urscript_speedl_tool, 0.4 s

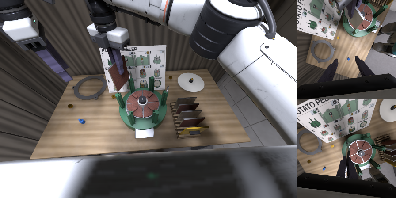R -129 296 355, 0 100 0, 90 0 -44, 7. L -312 250 294, 0 100 0, 56 0 -83, 70. Base. Head -3 56. Camera 595, 0 83 56, 100 0 0

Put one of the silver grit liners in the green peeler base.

speedl(in_tool([0.005, 0.005, 0.019, 0.00, 0.00, 0.00]), a=5) # right
rq_move(255) # right
speedl(in_tool([0.000, 0.000, 0.000, 0.00, 0.00, 0.00]), a=5) # left
rq_move(116) # left
set_base([0.000, 0.000, 0.000])
set_head([0.00, 0.00])
